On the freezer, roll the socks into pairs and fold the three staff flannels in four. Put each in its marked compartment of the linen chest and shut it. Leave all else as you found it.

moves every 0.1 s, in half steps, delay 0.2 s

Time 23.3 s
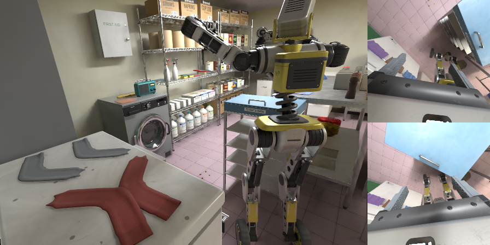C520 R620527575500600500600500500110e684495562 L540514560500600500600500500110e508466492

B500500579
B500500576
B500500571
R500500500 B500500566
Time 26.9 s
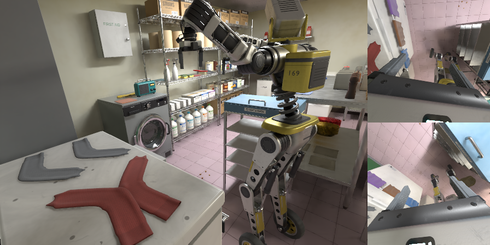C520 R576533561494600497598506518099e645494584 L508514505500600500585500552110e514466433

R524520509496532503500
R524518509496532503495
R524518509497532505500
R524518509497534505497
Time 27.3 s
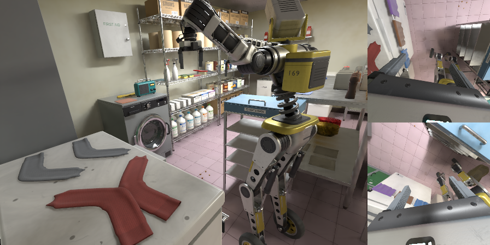C520 R581537563490599496599509493094e653497586 L508514505500600500585500552110e514466433

R524520509497534505500
R522520509495532505500
R522520509495532505500
R524520509497532505495
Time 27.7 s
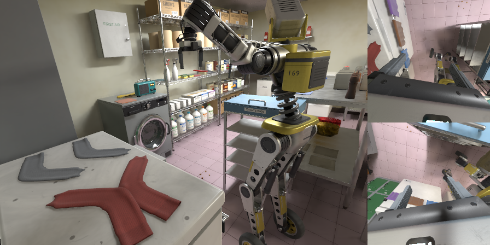C520 R586541565486599497594512468090e661499588 L508514505500600500585500552110e514466433

R524518509497532505500
R524518509497532505497
R526520508496532503500
R526520508496534503500
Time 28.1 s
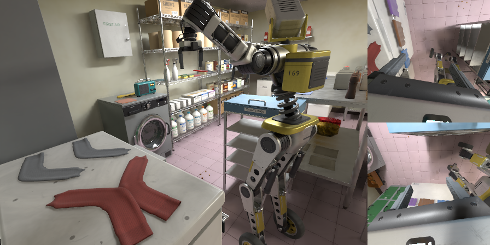C520 R591545567481598498583515446083e669502588 L508514505500600500585500552110e514466433

R524520511497534505500
R522520511497532505495
R522520509497532505500e538504494
R524520509497532505497
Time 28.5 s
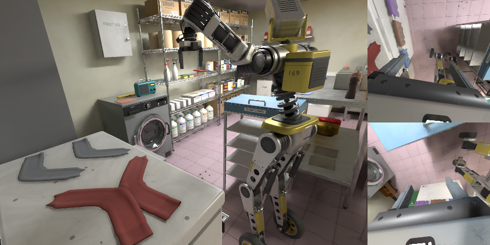C520 R596550569478598500566515427078e677505587 L508514505500600500585500552110e514466433

R524518509497532505500
R526520508495532505500
R526520508495534505500
R524518511497534505495
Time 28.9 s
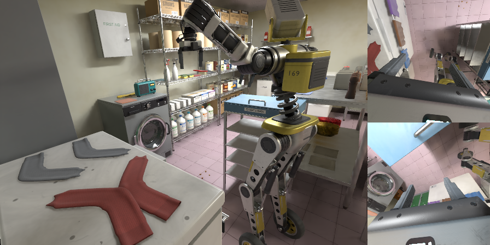C520 R602554571475597503546515413074e684506586 L508514505500600500585500552110e514466433

R524518511497532505500
R524518513497532505500
R524518511496532503500
R524518509496532503495
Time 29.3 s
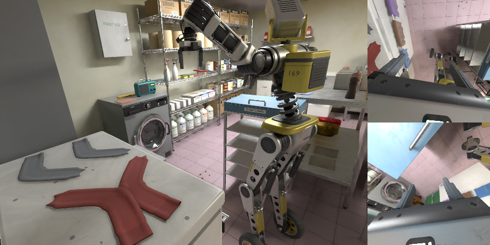C520 R608558573472596507519513403069e694509583 L508514505500600500585500552110e514466433

R524518511497532505500
R526518510497534505497
R526520510497534505500
R526520508497532505500
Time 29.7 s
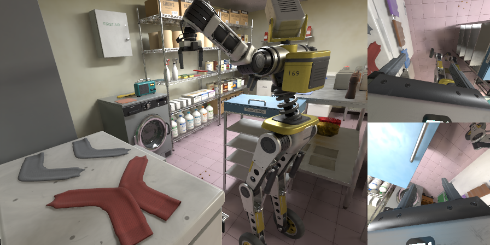C520 R612562575472595511498511401062e698511581 L508514505500600500585500552110e514466433

R526520508497532505500
R524518509497532505495
R524520511497532505500
R524520511497532505497
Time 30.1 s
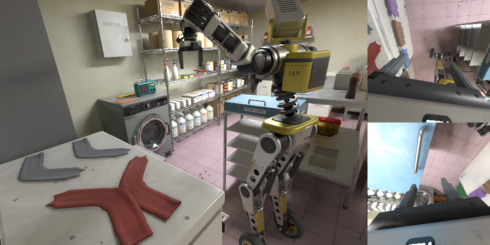C520 R618566577472595516473508404057e704513577 L508514505500600500585500552110e514466433

R526520510497534505500
R526518510496534503500
R526518510494532503500e518494487
R524518509497530505497
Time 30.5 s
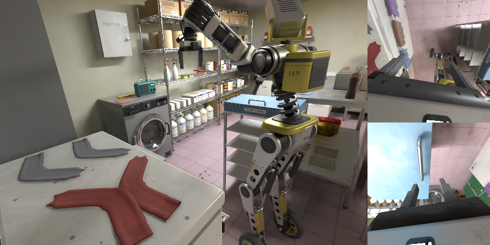C520 R623571579473594520449504414053e709514574 L508514505500600500585500552110e514466433

R519512507499524504500
R513508504498514502500
R505504503498506500500
R500502500500502500500
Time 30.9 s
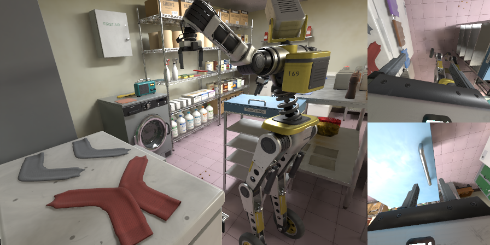C520 R628574581475594523433500426050e713514571 L508514505500600500585500552110e514466434

hold
hold
hold
Re498490502
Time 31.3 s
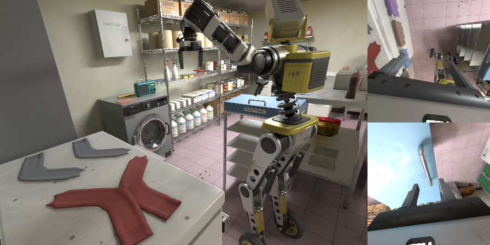C520 R628574581475594523432500427050e713514570 L508514505500600500585500552110e514466434

hold
Re499480504
Re497476505
R500498502e497474505 Le500496500
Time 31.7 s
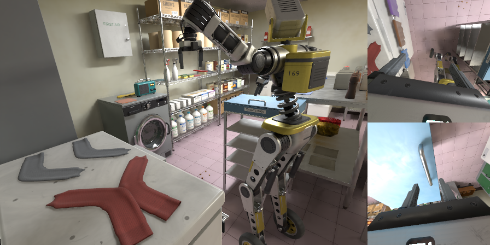C520 R628574581475594523432500427050e713513571 L508514505500600500585500552110e514466434

Re494478503 Le504500499
Re494476503
Re494476503 Le498504500
Re492474503
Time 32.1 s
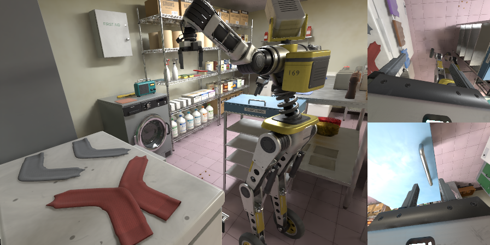C520 R628574581475594523432500427050e712507571 L508514505500600500585500552110e514465433

Re492476503
hold
hold
hold
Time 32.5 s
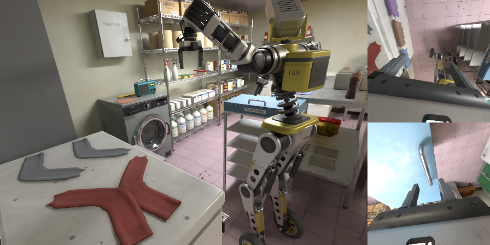C520 R628574581475594523432500427050e711502572 L508514505500600500585500552110e514465433

hold
R500506500500500498503
R500514500498500498496
R500526498495500497500e491518507
R500534498495500495497e490520512
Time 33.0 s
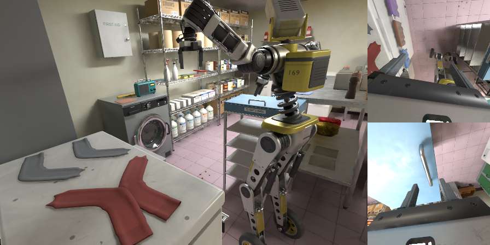C520 R628575581476594523432500427053e711502572 L508514505500600500585500552110e514465433

R498538500495500495500e484514515
R498540502495500495497e482512515
R500542502495500495500e480514513
R500538502495500495500e484510513
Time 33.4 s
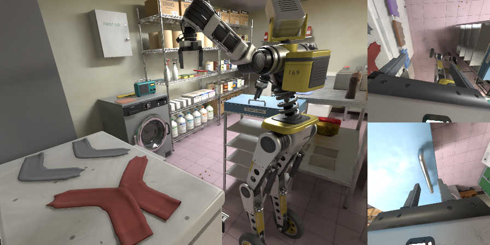C520 R628582581479596519432500427041e708505575 L508514505500600500585500552110e514465433

R500528500e485512508
R500516500498500498500
R500508500
hold
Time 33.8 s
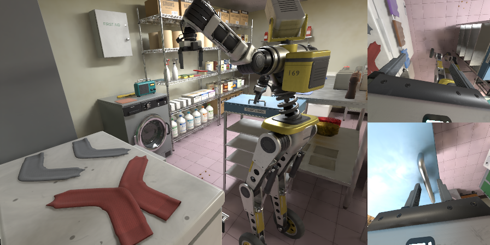C520 R628590581482597516432500427041e704507577 L508514505500600500585500552110e514466433

hold
hold
R502500500500500500460
hold
R500500500
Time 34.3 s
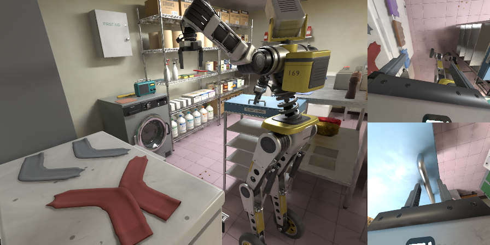C520 R628590581482597516432500427041e703508578 L508514505500600500585500552110e514466433

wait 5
R500496502
R503488504
R503474506
R505460507
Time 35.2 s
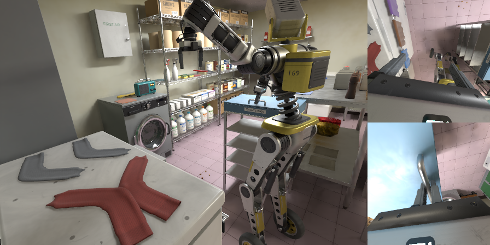C520 R628590581482597516432499426012e704508578 L508514505500600500585500552110e514466433

R508452511
R510450513
R512452514
R513452516
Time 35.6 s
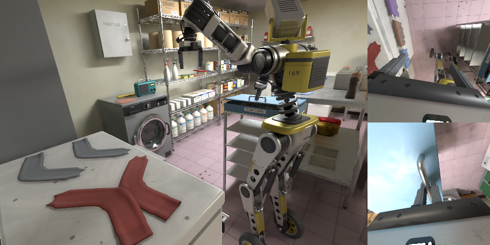C520 R629582582482597515432499427012e706506576 L508514505500600500585500552110e514466433

R515454518
R517454520
R517456520
R519456521
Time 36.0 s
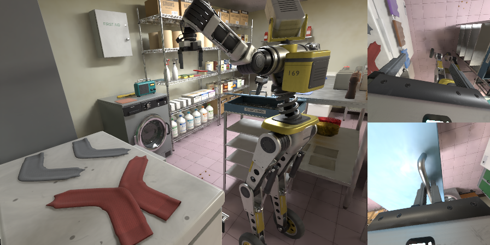C520 R630573584482597515432498427012e710504573 L508514505500600500585500552110e514466433

R522458523
R522460525
R522466525
R519476521
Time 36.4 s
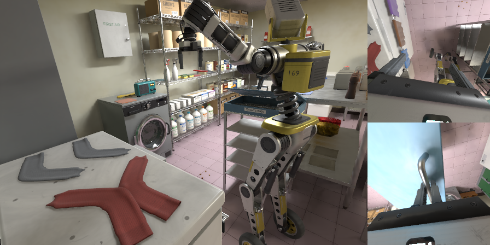C520 R633564587482597515432498427012e714503570 L508514505500600500585500552110e514466433

R515486518
hold
hold
hold
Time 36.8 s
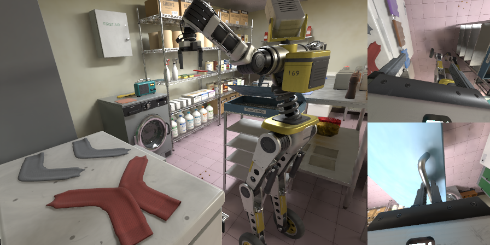C520 R635559589482597515432498427012e716503568 L508514505500600500585500552110e514466433

R512498512
R512488514505500495500
R517476518
R522462525506500497500
R529454530
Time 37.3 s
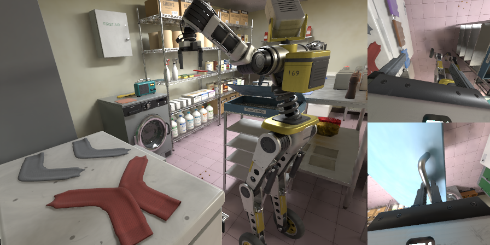C520 R635558589483597516432500427012e716503568 L508514505500600500585500552110e514466433

R531452534
R534454535
R534456535
R534458537
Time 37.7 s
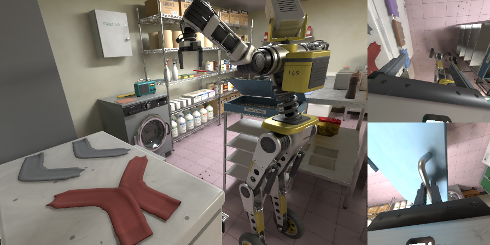C520 R640547594484597517432501427012e719502565 L508514505500600500585500552110e514466433

R536460539
R538462541
R538464541502500498500
R539466543
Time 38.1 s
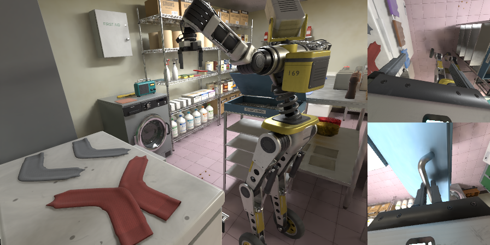C520 R645539600484597517432501427012e720502564 L508514505500600500585500552110e514466433

R541468542
R541472544
R541474544
R538480539
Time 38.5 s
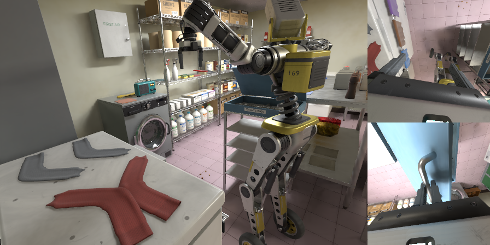C520 R653531608484597517432501427012e720502564 L508514505500600500585500552110e514466433

R529488530
R521494521
hold
hold
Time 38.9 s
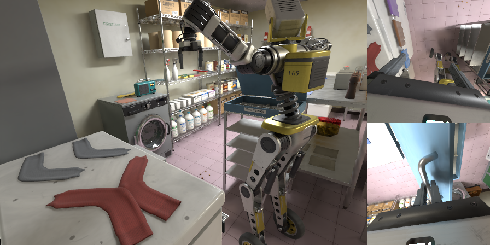C520 R659526615484597517432501427012e720501564 L508514505500600500585500552110e514466433

hold
hold
hold
Re503488493
hold
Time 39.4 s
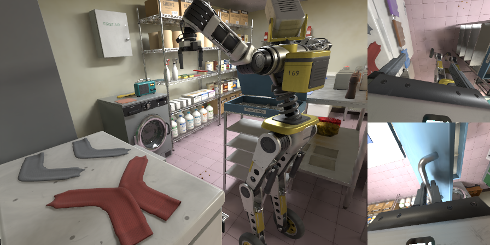C520 R660526616484597517432502427012e720501564 L508514505500600500585500552110e514466433

Re503488493
hold
Re503488493
Re505484491
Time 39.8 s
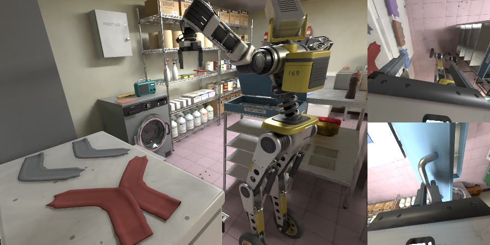C520 R660526616484597517432502427012e720499563 L508514505500600500585500552110e514466433

hold
hold
hold
R507504505
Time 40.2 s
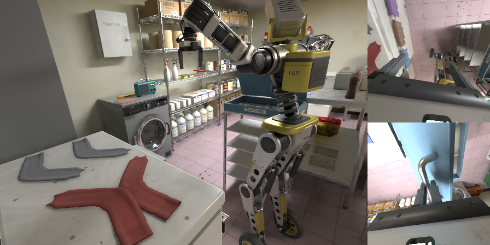C520 R660526616484597517432502427012e720496562 L508514505500600500585500552110e514466433

R512500510
R519496519
R528492528
R536490535
R538490539
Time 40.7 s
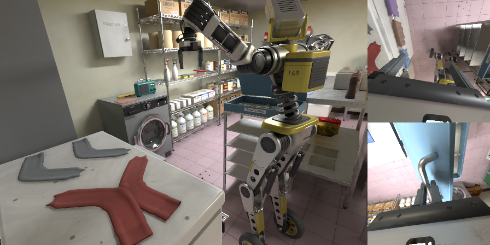C520 R662524618484597517432501427012e720496562 L508514505500600500585500552110e514466433

R538490539
R538492539
R538494539
R538494539
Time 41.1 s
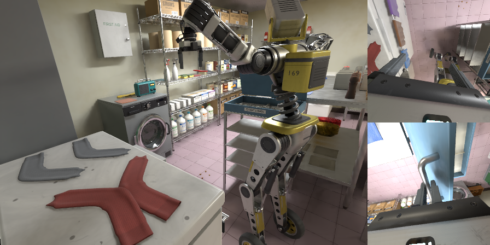C520 R669521625484597517432501427012e719494563 L508514505500600500585500552110e514466433

R538496539
R538498539
R538500539
R538500539
